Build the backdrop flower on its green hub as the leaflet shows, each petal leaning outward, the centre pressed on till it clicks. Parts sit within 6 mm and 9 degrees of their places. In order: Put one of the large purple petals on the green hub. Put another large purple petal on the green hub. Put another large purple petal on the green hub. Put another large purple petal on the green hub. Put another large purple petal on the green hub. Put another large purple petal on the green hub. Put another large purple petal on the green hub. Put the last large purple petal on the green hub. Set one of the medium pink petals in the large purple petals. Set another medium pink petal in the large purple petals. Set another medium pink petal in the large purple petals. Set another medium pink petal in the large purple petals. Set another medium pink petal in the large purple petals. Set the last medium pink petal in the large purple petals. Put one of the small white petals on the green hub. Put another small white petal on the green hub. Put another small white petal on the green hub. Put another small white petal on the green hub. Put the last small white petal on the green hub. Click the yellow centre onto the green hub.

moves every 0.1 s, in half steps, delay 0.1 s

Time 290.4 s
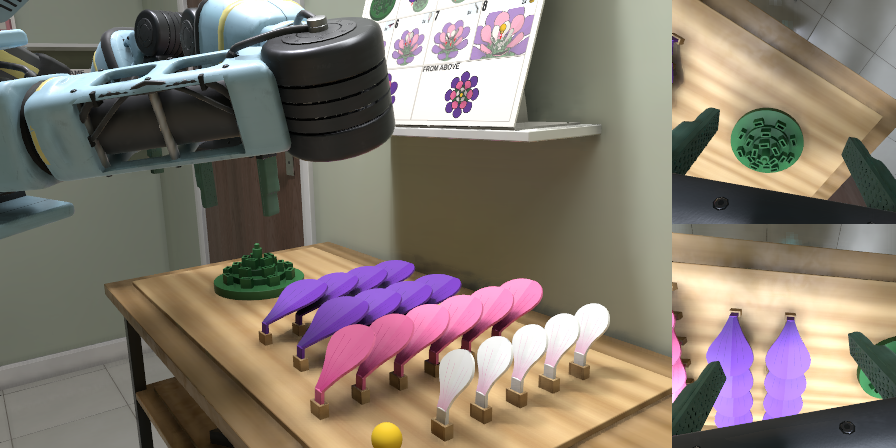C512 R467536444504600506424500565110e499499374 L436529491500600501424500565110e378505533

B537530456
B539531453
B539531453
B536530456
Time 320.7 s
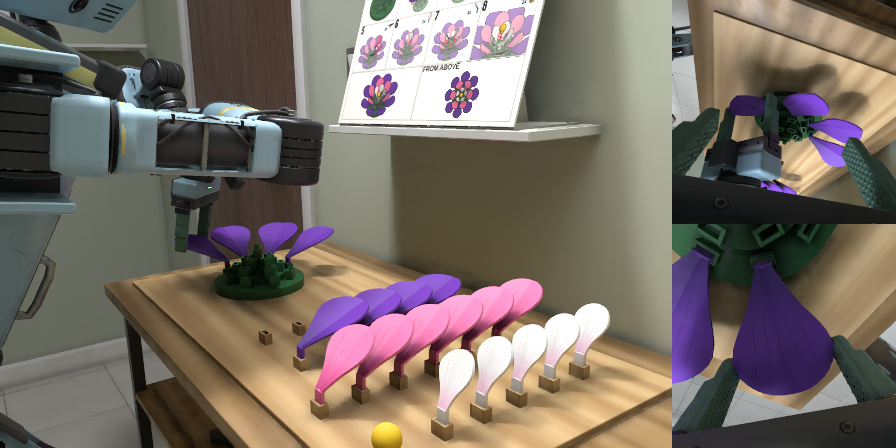C512 R428568527482598502479499402082e482518463 L421535557525590463579502561110e341512608

hold
hold
R500500500500500500514
R500500500500500500510
hold
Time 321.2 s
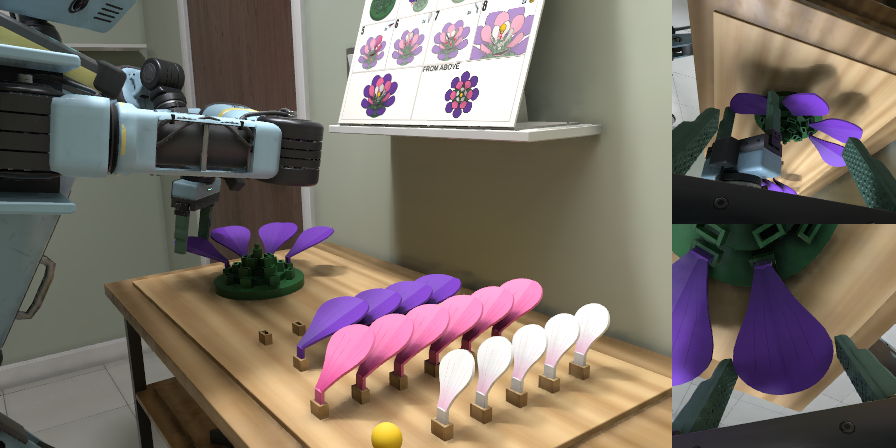C512 R428568527482598502479498402095e482518463 L421535557525590463579502561110e341512608

hold
R500490500
R500472500
R501454498
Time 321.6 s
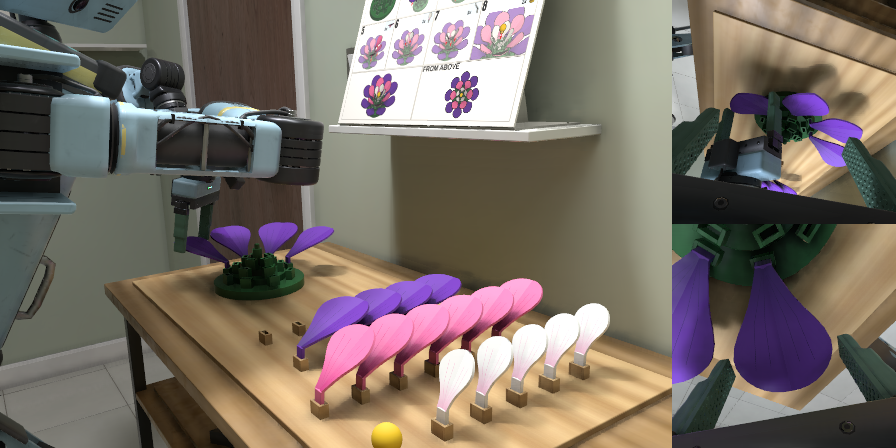C512 R428567527482598502479498402092e482518463 L421535557525590463579502561110e341512608

R503440497500504500500
R513446485501514498500
R529468467499526497500e525474460
R549488444499544497500
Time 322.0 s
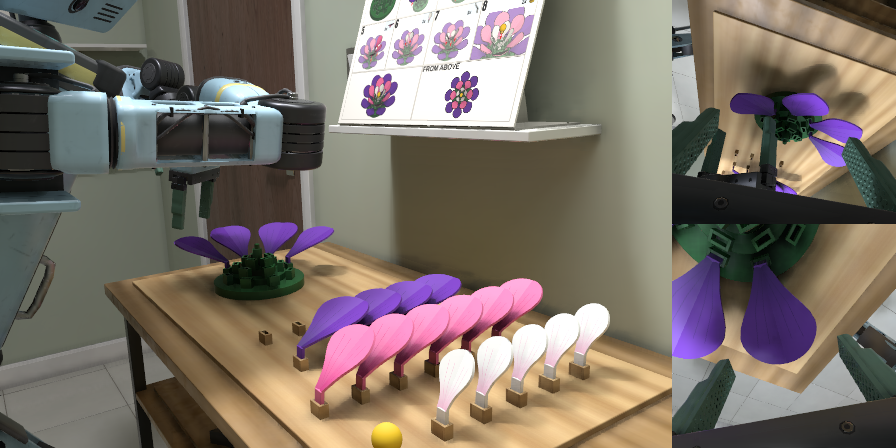C512 R430555525483598504472499404092e484512462 L421535557525590463579502561110e341512608

R566496422497562497500
R577500407497572497500
R583500400497576497500
R584500398495578496500e521488370
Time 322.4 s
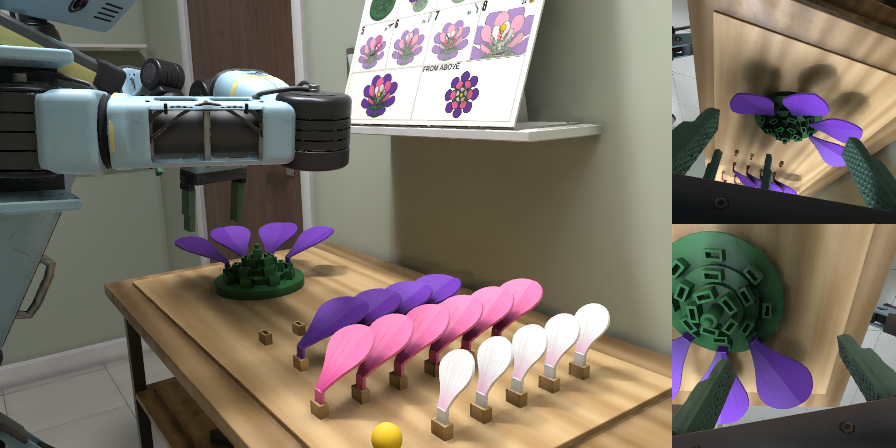C512 R445554507489599510430499428092e492510441 L421535557525590463579502561110e341512608

R584500396493578496500e511486369
R584500398492578498500e500490370
R584502398492578500500e488494371
R584500398492578500500
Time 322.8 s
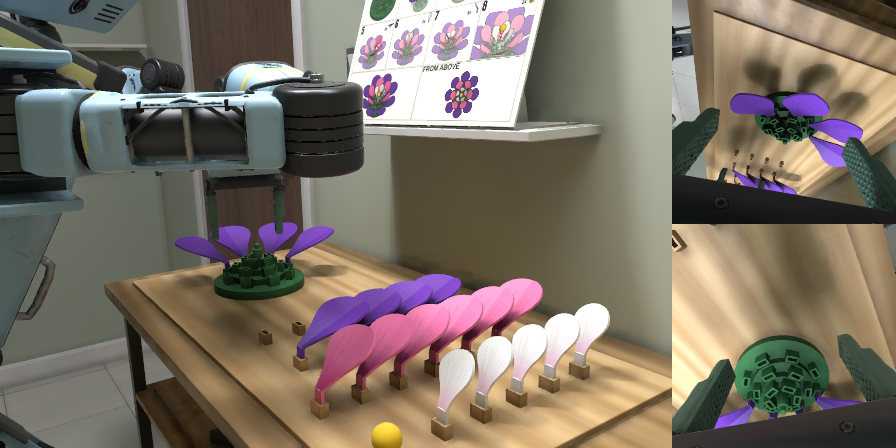C512 R464554485497599510402499481092e495508412 L421535557525590463579502561110e341512608

R583502394494578500500
R581502395494576500500
R582500396494578500500
R581500399493576502500
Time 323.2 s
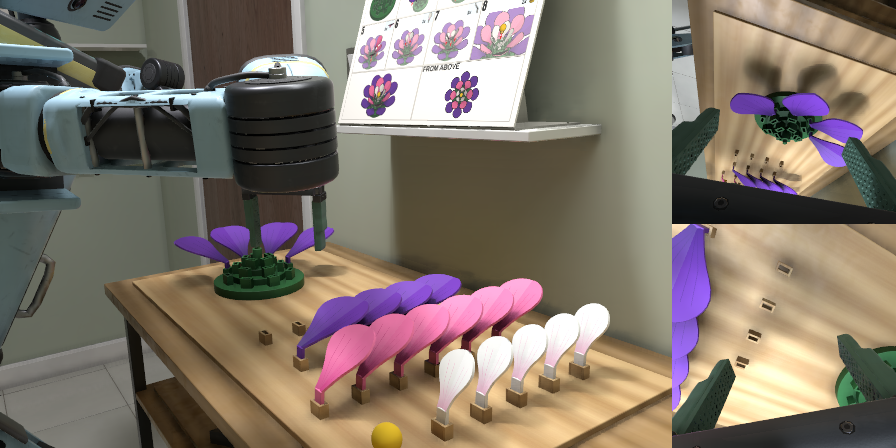C512 R482554461501600506408499540092e488508384 L421535557525590463579502561110e341512608

R576500404493572502500
R562510421495560503500
R545528443497544501500
R528548465497528501500
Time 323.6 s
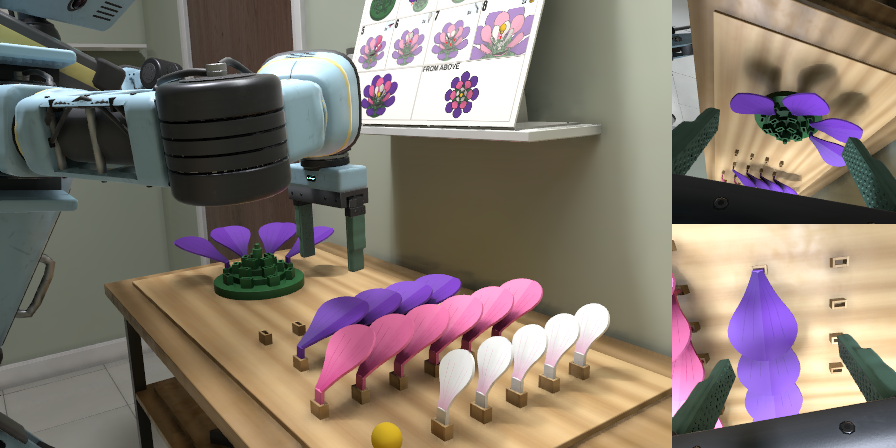C512 R497556442501600501439499579092e478507368 L421535557525590463579502561110e341512608

R511566485
R503568497500502500500
R502554501e501508503
R499534502e502498501
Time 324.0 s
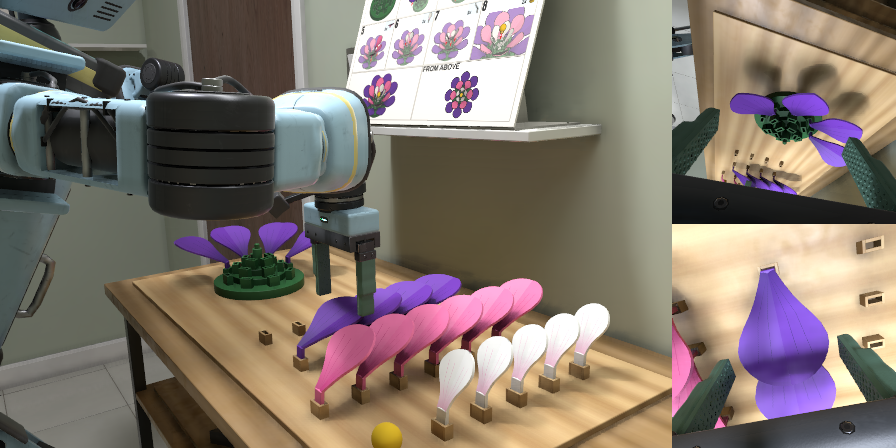C512 R500570439500600500446500584092e476510365 L421535557525590463579502561110e341512608

hold
R500502500
hold
hold
R500500500500500500460
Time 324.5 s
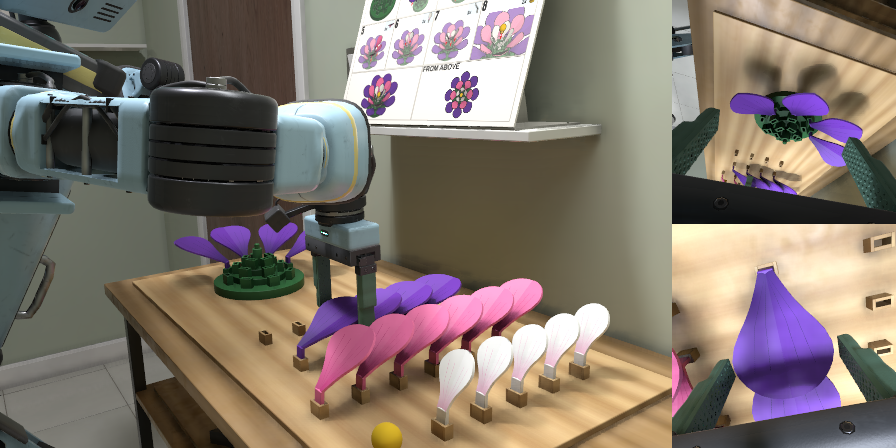C512 R500573439500600500446500584092e476510365 L421535557525590463579502561110e341512608

R500500500500500500460
R500500500500500500460
R500500500500500500490
R500486500500500500490
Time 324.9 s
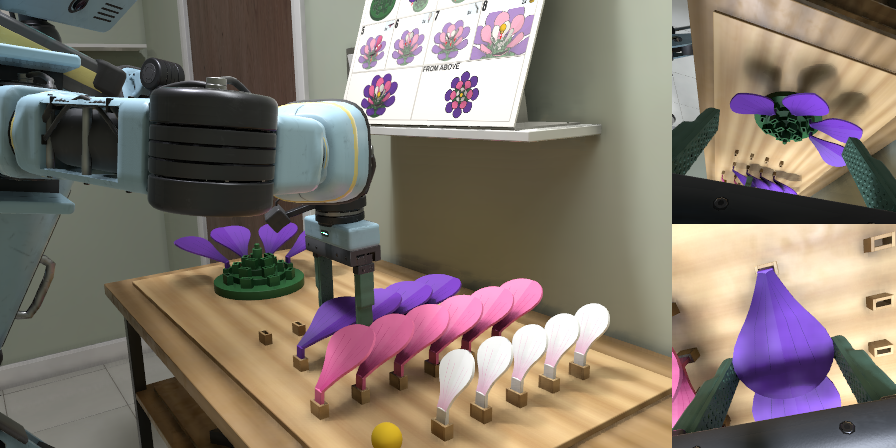C512 R500573439500600500446500584082e476510365 L421535557525590463579502561110e341512608

R500464500500500500490
R494440505500494500500
R488424513500484500500
R475432526500466500500
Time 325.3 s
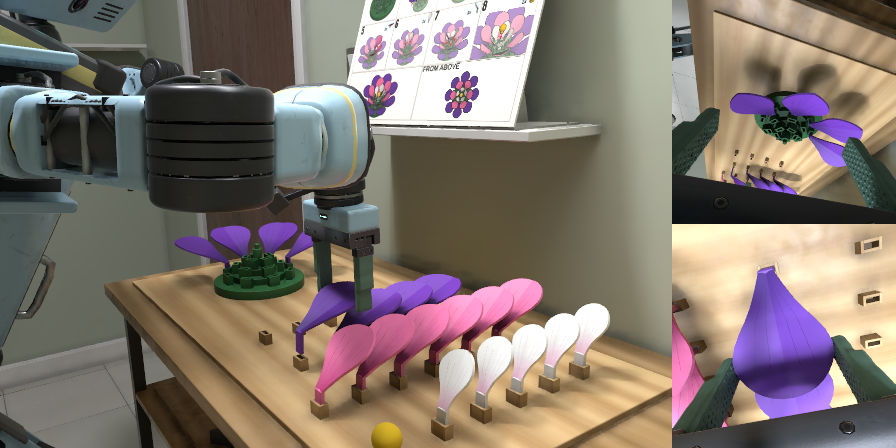C512 R500565439500600501445500583082e476508365 L421535557525590463579502561110e341512608

R458458541500444500500
R443482556500424500500
R434496565500410500500
R428500570502402501500e538500560
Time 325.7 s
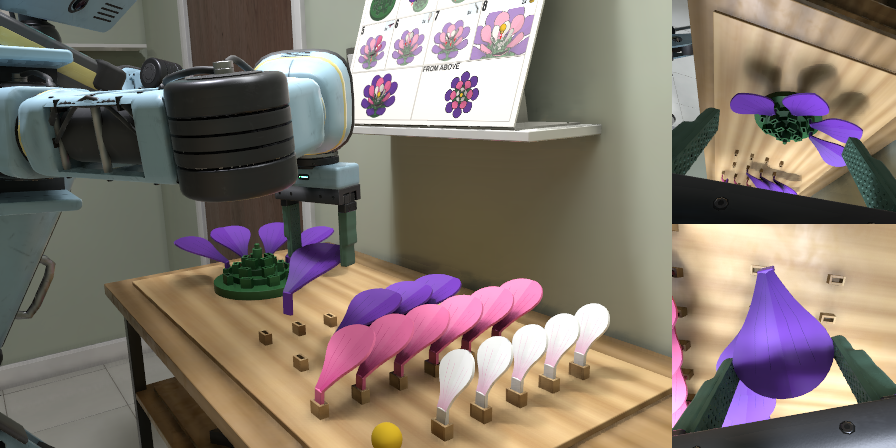C512 R491555448500600501416500555082e481507371 L421535557525590463579502561110e341512608

R426500571502400501500e539498571
R426500569502402501500e538500581
R426500569501402503500e536506593
R426500571501400503500e533504598
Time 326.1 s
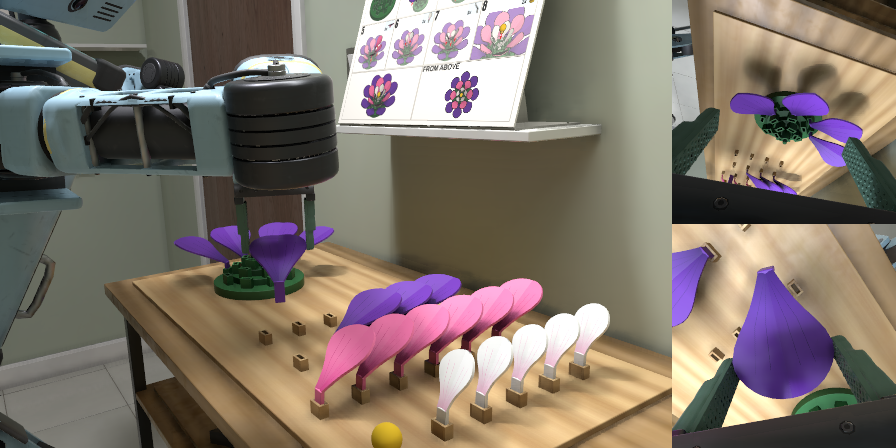C512 R475555463499600502402499482082e489507387 L421535557525590463579502561110e341512608

R426500571502400501500e526502606
R426500569502402501500e520504611
R426502569499402502500e512506619
R426500569499400502500e503502620
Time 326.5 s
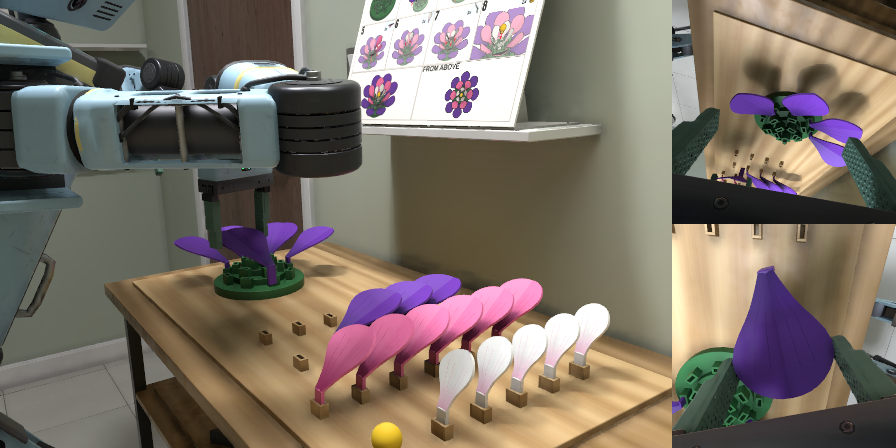C512 R458555479497600501442499419082e495508410 L421535557525590463579502561110e341512608

R426498569502400501500e490500620
R429500566501406503500e485504610
R434500563501412503500e476502604
R447504551502428501500
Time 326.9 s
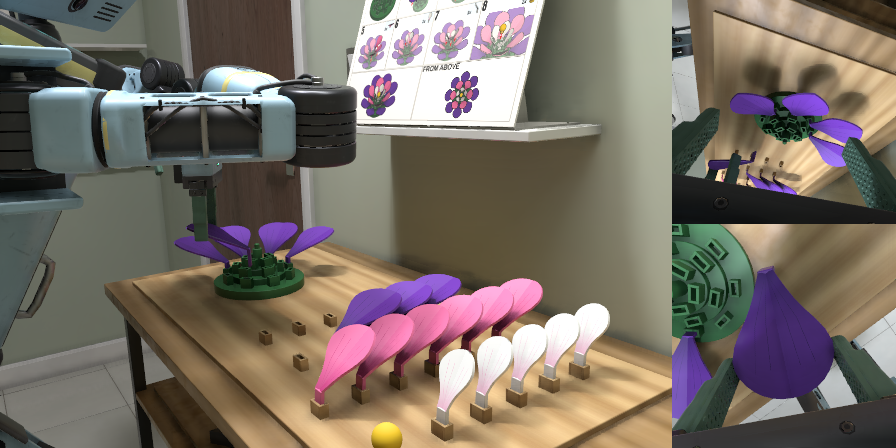C512 R442555494496600497514498401082e494508437 L421535557525590463579502561110e341512608

R462510536502448501500
R479520521500470500500
R491528508500488500500
R500526500
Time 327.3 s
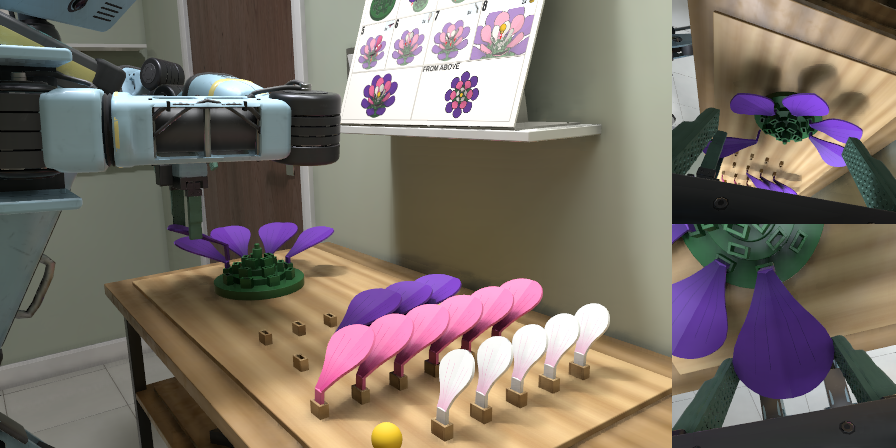C512 R433557502497600496553498415082e489510451 L421535557525590463579502561110e341512608

R501522498
R500514500500500500500
R500506500
hold
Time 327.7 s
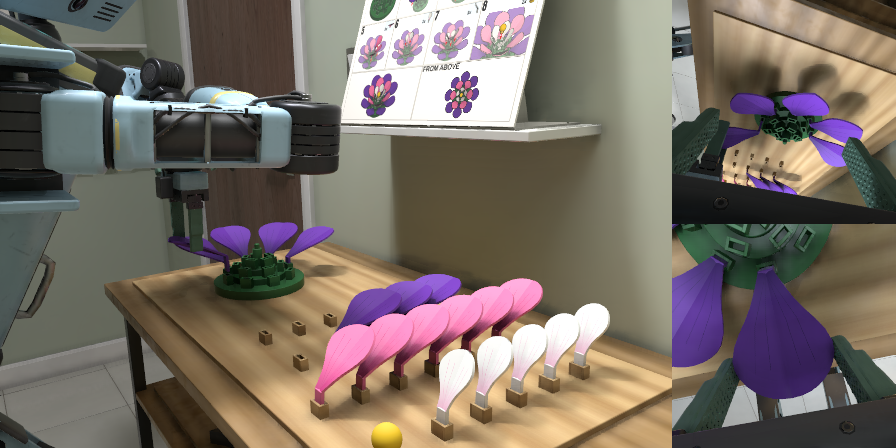C512 R432562502497600496554498416082e489513451 L421535557525590463579502561110e341512608

hold
R500504500
R500508500502500501500
R500512500
R501518498
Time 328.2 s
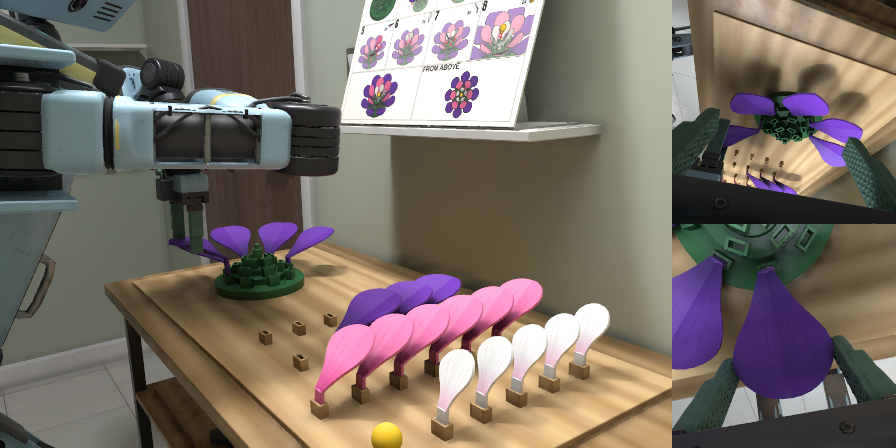C512 R432563502497600497554499416082e489514450 L421535557525590463579502561110e341512608

R500522500
R500524500501500498500
R498516499
hold
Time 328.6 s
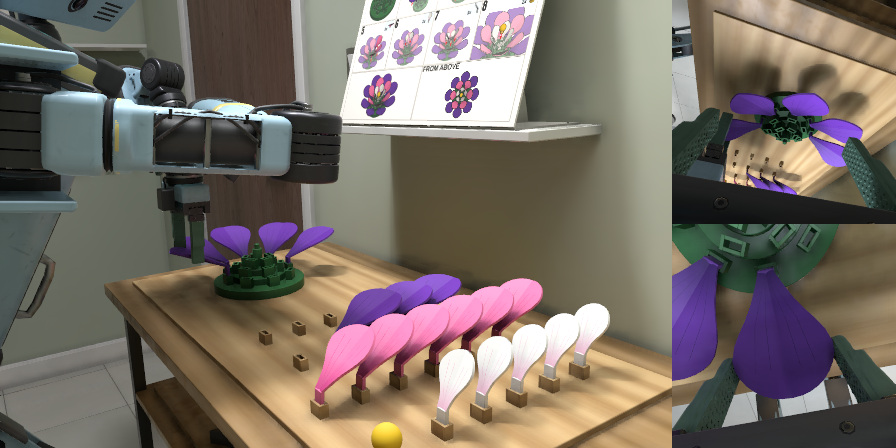C512 R432568502497600497554499416082e489516450 L421535557525590463579502561110e341512608

hold
hold
R500500500500500500514
R500500500500500500510
hold
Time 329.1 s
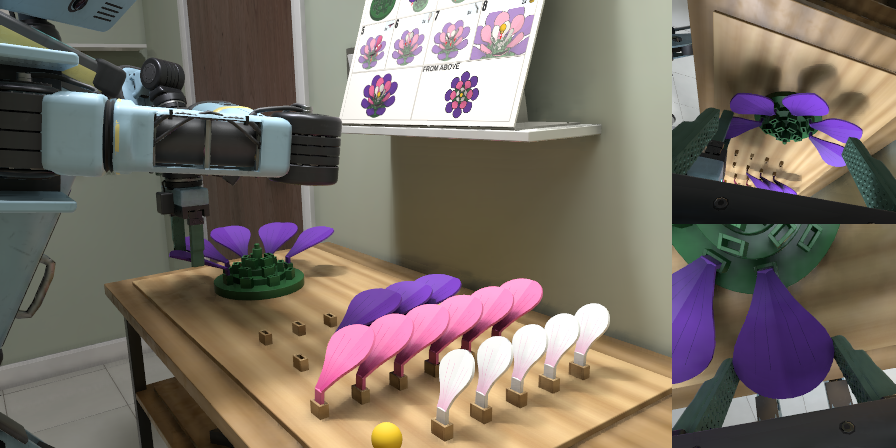C512 R432568502498600498554499416082e489517450 L421535557525590463579502561110e341512608

hold
R500490500
R500472500
R505454497500506500500
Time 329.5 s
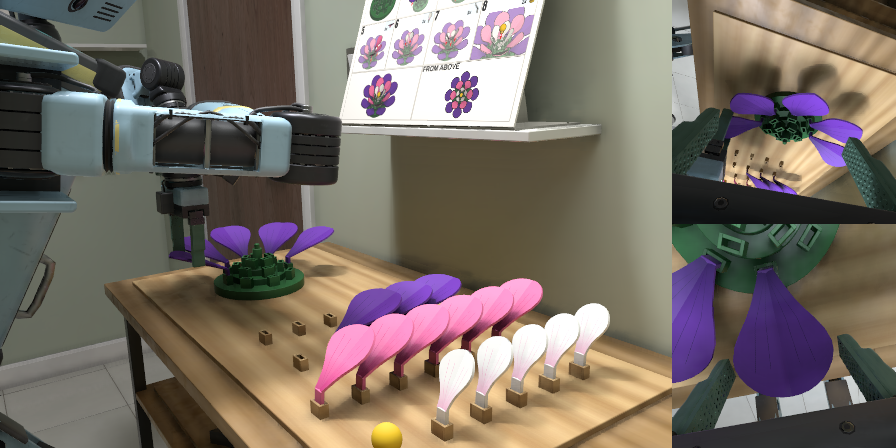C512 R432568502498600498554499416092e489516450 L421535557525590463579502561110e341512608

R514440490500516500500
R532446478500534500500
R549470465500556500500e521476438
R565488451500576500500e522486415
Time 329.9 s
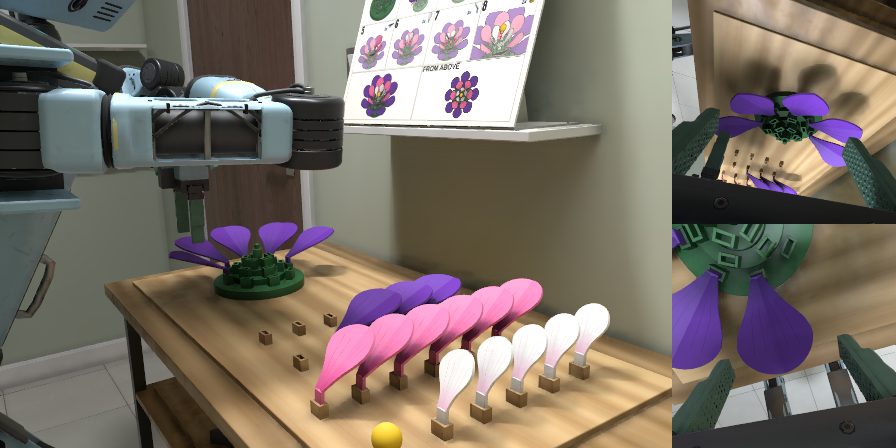C512 R436556500498600498542499409092e491510446 L421535557525590463579502561110e341512608

R580496445500590500500e523494392
R586498439500598500500
R587500437498600499500
R586500439498598499500
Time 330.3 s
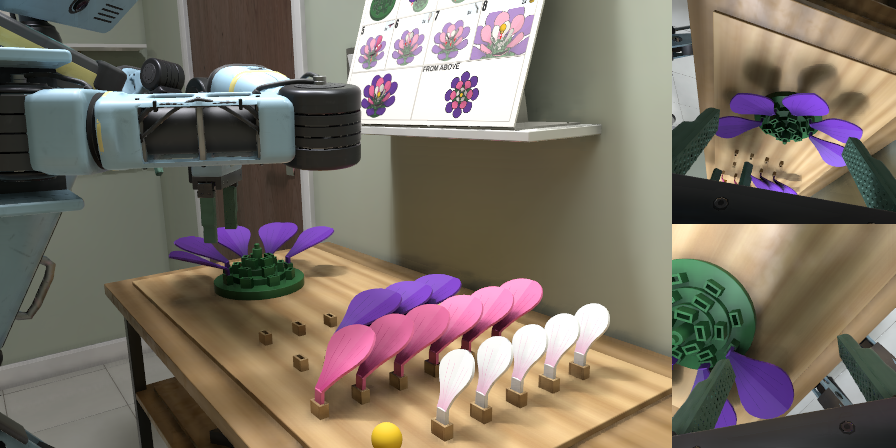C512 R453555488497600500476500403092e496508423 L421535557525590463579502561110e341512608

R586500439498598499500
R586500439500600500500e482492402
R588500437501600498500e476492407
R588500437499600497500e475498419
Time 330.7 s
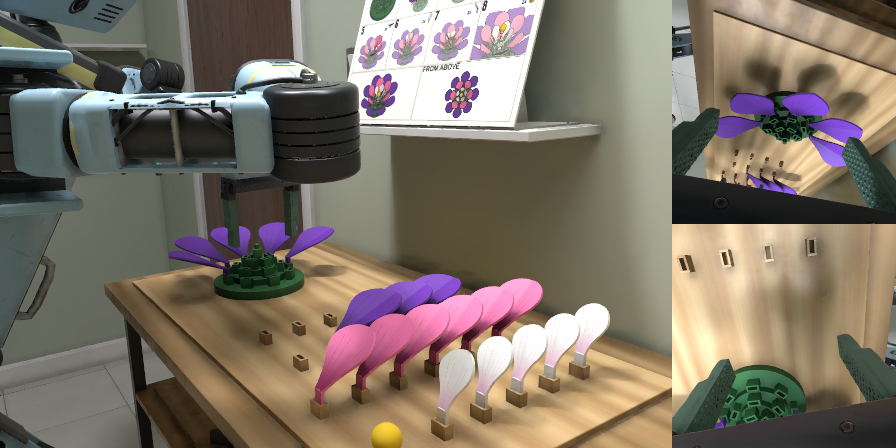C512 R472555475498600502416499446092e494508400 L421535557525590463579502561110e341512608

R588502437498600499500e474496429
R587502437498600499500e473496437
R586498439498598499500e475496446
R583500440500596500500
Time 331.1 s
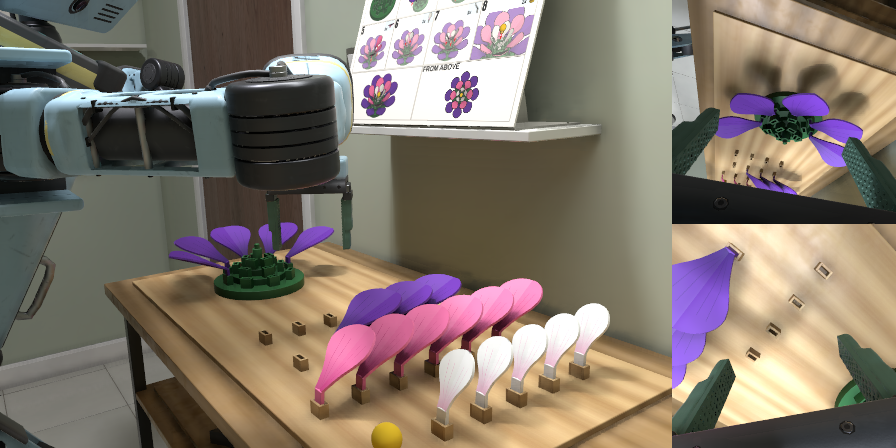C512 R491555461500600501402500520092e488507383 L421535557525590463579502561110e341512608

R578502443500590500500
R564510455498572499500
R545528468498550499500
R525548480500530500500
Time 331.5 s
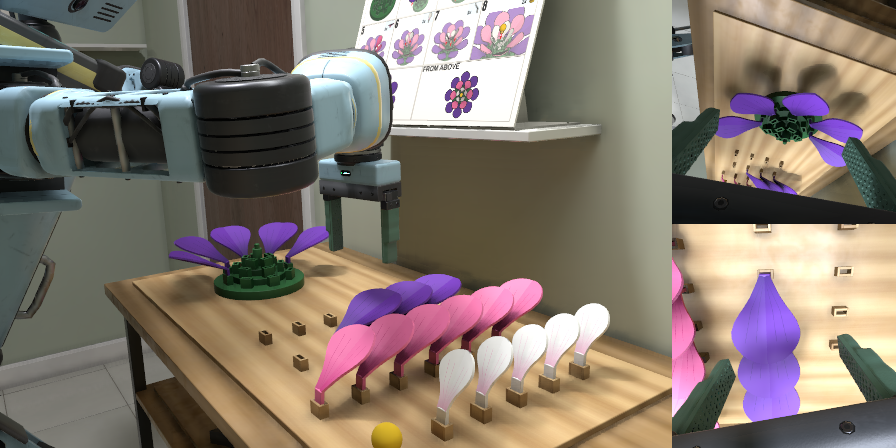C512 R508556449500600501435500576092e484508375 L421535557525590463579502561110e341512608

R511566493
R503566499501502498500
R499554502
R499534502
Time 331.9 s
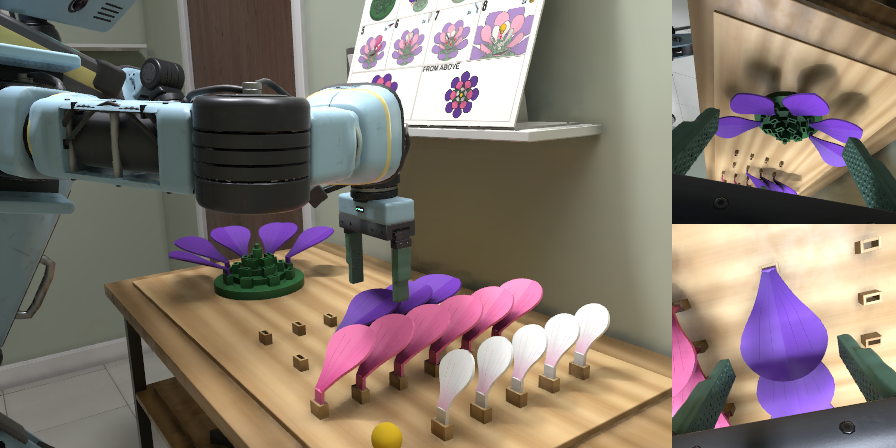C512 R512568446500600500446500584092e483511374 L421535557525590463579502561110e341512608

Re501498503
R500502500
hold
hold
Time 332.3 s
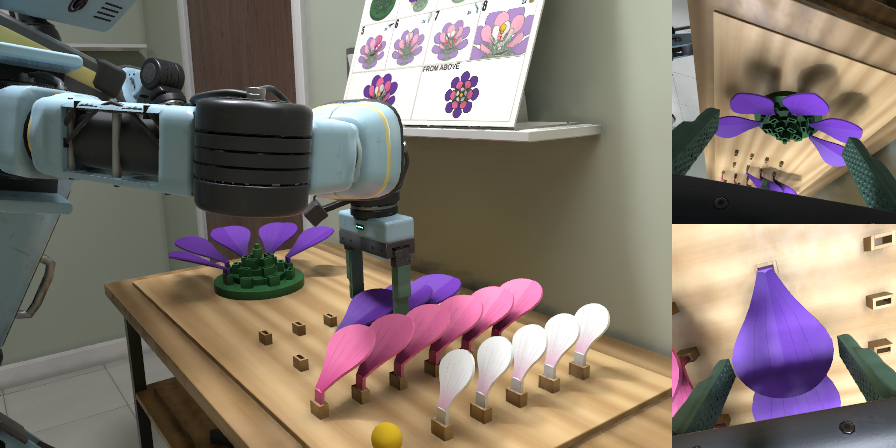C512 R512573446501600501446500584092e483512374 L421535557525590463579502561110e341512608

R500500500500500500460
R500500500500500500460
R500500500500500500460
R500500500500500500490
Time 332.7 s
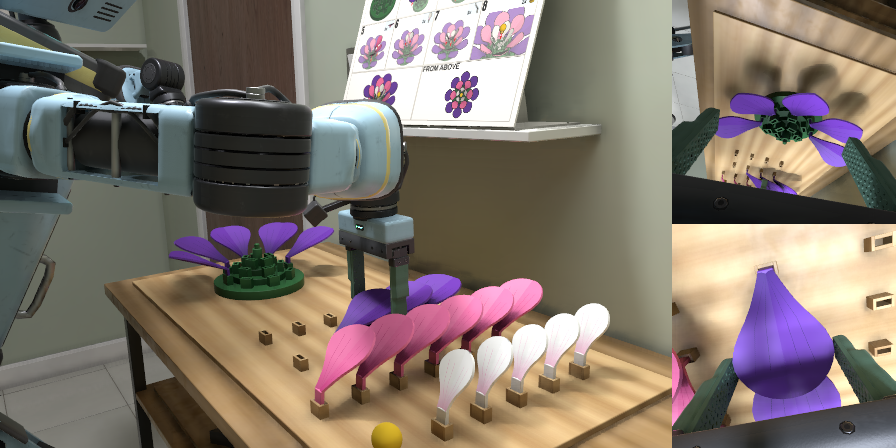C512 R512573446501600501446500584083e483512374 L421535557525590463579502561110e341512608

R500488500500500500490
R500470500500500500490
R497446503500494500500
R491424508500484500500
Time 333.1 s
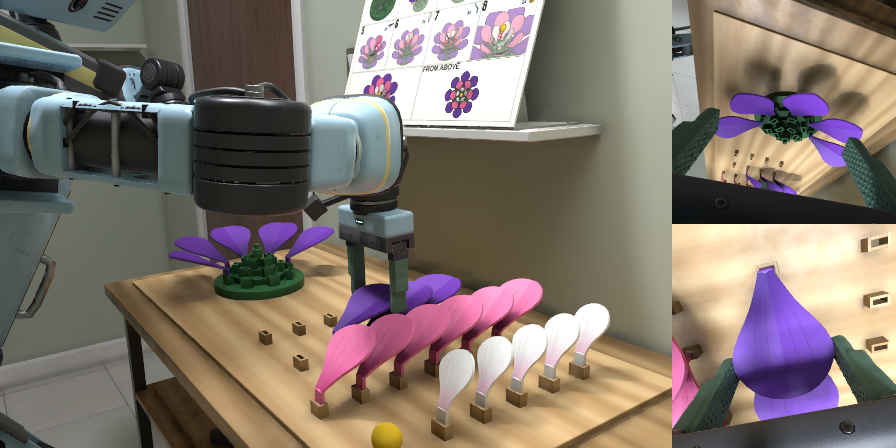C512 R512570446501600501446500584082e483511374 L421535557525590463579502561110e341512608

R483418514500466500500
R470426522500444500500
R460450529500424500500e510482516
R453476536500410500500e512488521
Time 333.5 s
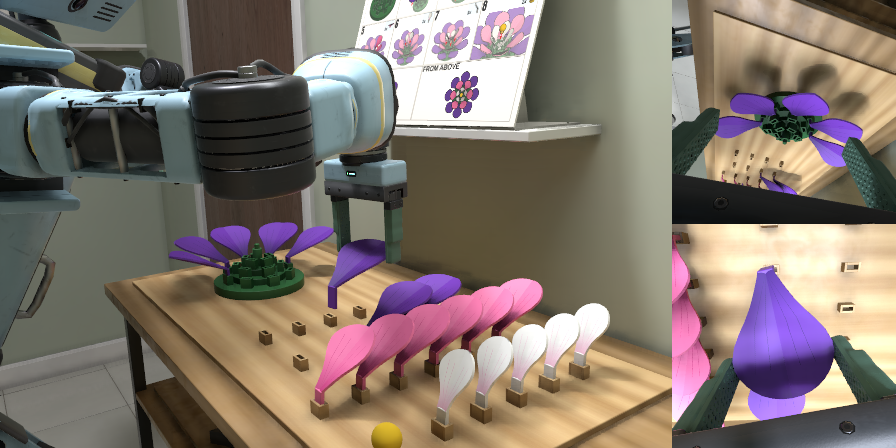C512 R508553449501600501426500568082e484507375 L421535557525590463579502561110e341512608

R451494537500404500500e512496521
R449500537500400500500
R448500538502400501500
R448500538501402503500
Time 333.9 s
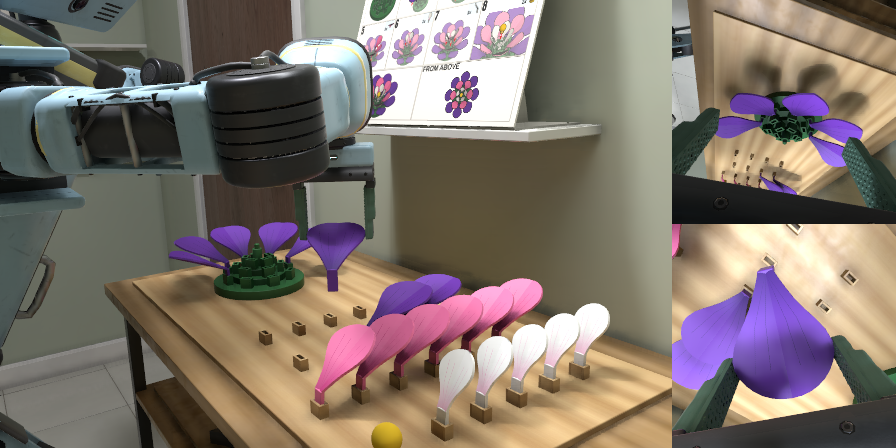C512 R497550457500600502400500501082e486506380 L421535557525590463579502561110e341512608

R447500536500402500500e516498536
R447500536500400500500e517498541
R448500538501400503500e517500545
R448502538501400503500e517502547
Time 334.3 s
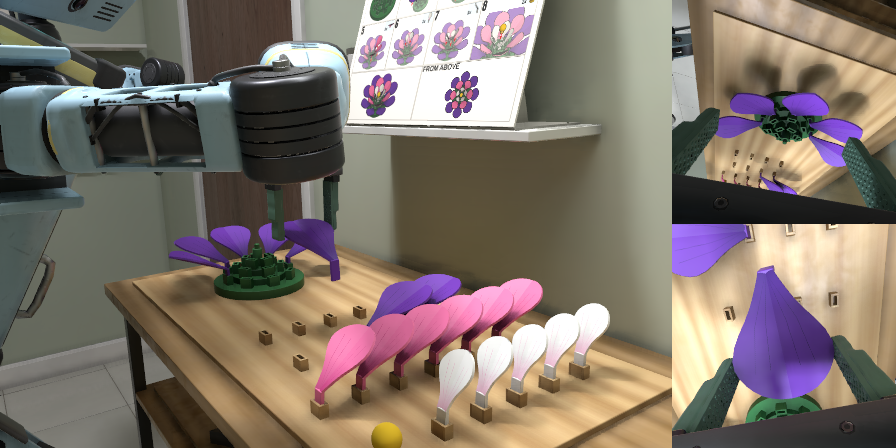C512 R485550465498600501427499432082e490506388 L421535557525590463579502561110e341512608

R449500537502400501500
R447500536502400501500
R449500537500402500500
R449500537500400500500e512500564
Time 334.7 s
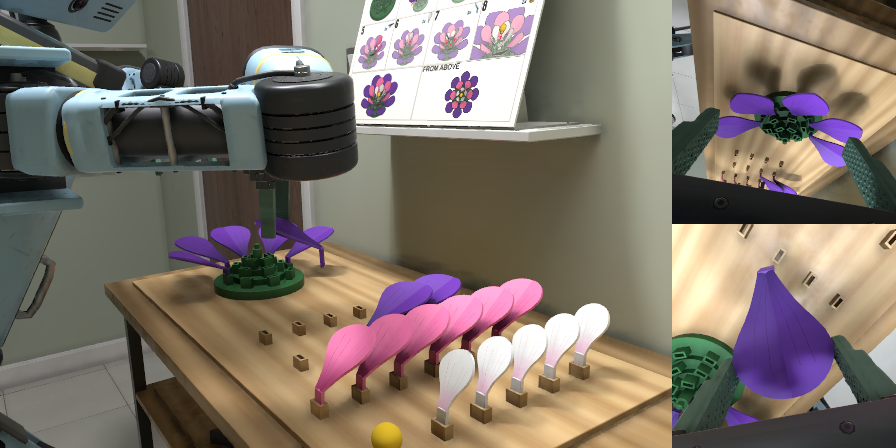C512 R474550474496600500495499400082e493507399 L421535557525590463579502561110e341512608

R449500537499400502500e510498564
R449500537499400502500e507498567
R451506535500404500500
R455518532500410500500
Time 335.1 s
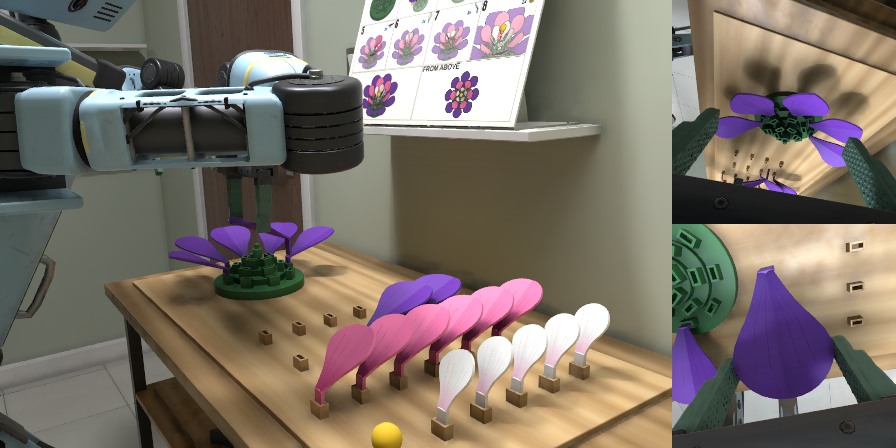C512 R462550482497600496566499425082e495507414 L421535557525590463579502561110e341512608

R463532526499426502500
R473544519500446500500
R486546512502468501500
R494538505502488501500
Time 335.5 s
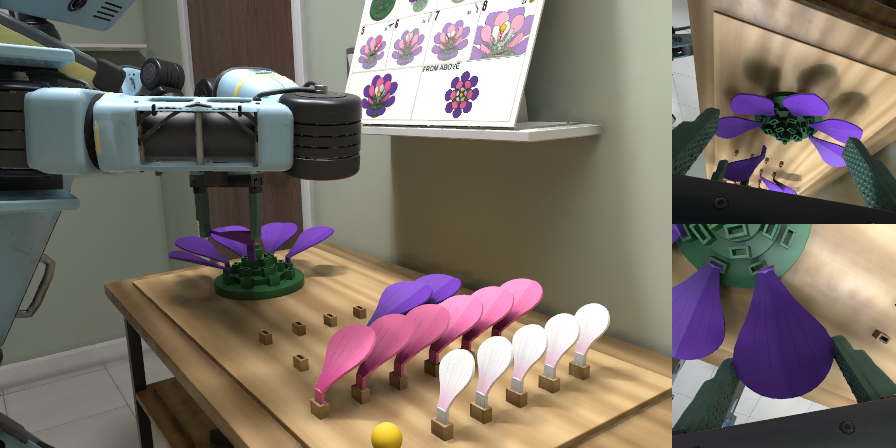C512 R454557487499600494596499472082e495512426 L421535557525590463579502561110e341512608

R497524501500496500500
R500510500
hold
hold
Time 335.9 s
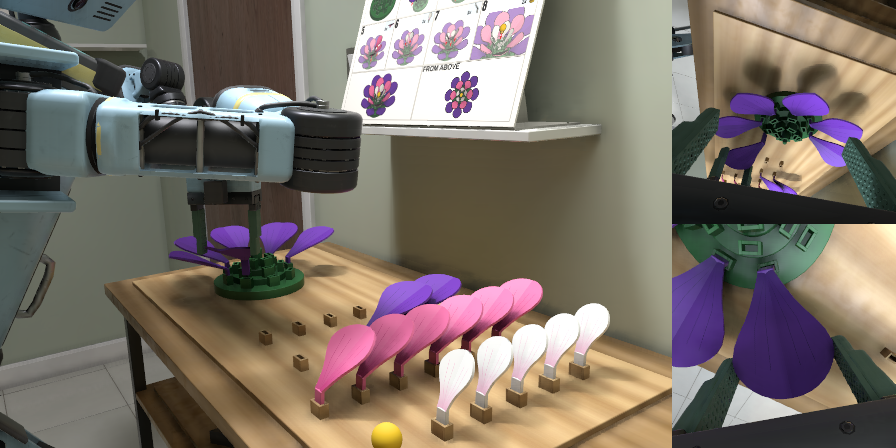C512 R453562488499600495598499479082e495515426 L421535557525590463579502561110e341512608

hold
R500504500
R500508500
R500512500
R500516500502500501500
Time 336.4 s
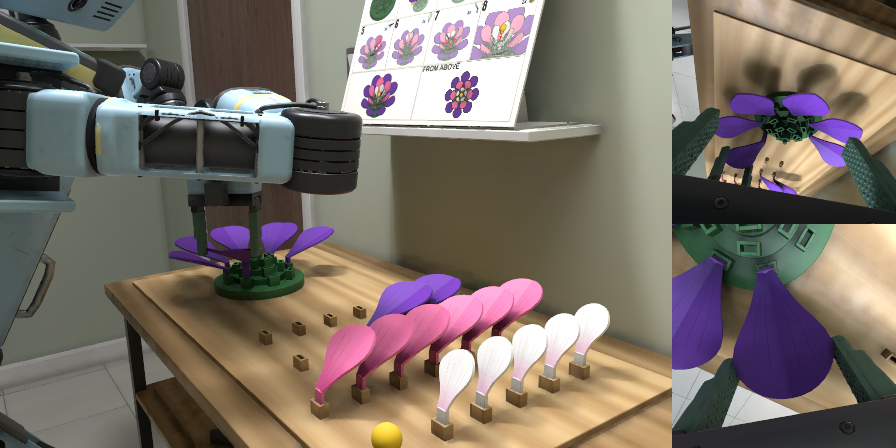C512 R453563488499600495598499478082e495516426 L421535557525590463579502561110e341512608

R500522500
R499526497503500499500
R500516500
R500504500
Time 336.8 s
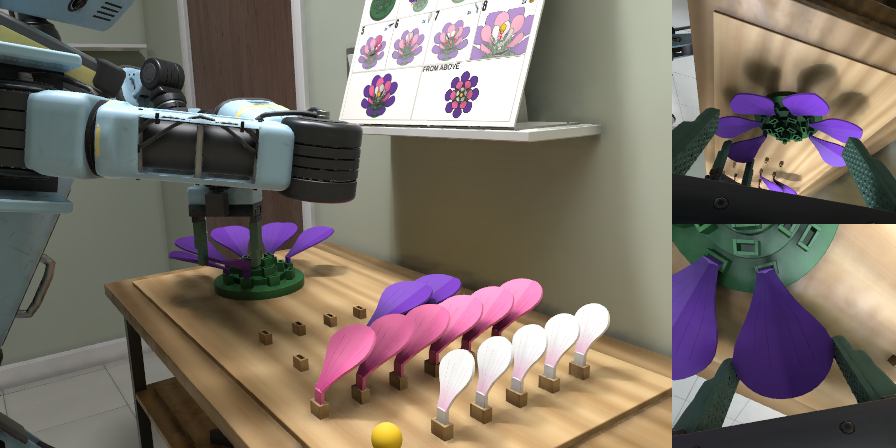C512 R453568488500600496598500478082e494518425 L421535557525590463579502561110e341512608

hold
hold
R500500500500500500514
R500500500500500500510
